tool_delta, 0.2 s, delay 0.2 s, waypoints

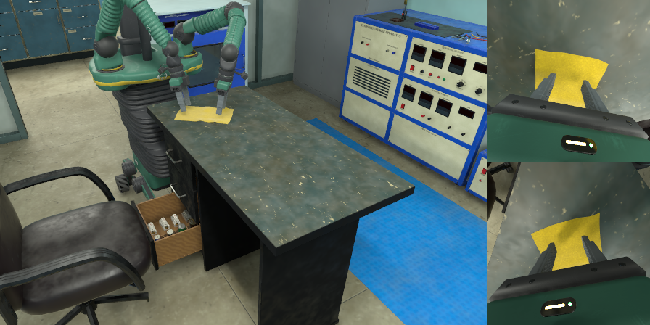R -269 729 1602, 17 99 -3, 19 0 98, 57. L -105 729 1569, -18 98 3, -19 0 -98, 58. Base. Camera 1370, 0 55 84, 100 0 0

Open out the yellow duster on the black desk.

R498498522500500498500 L510498520500500499500 B500500500
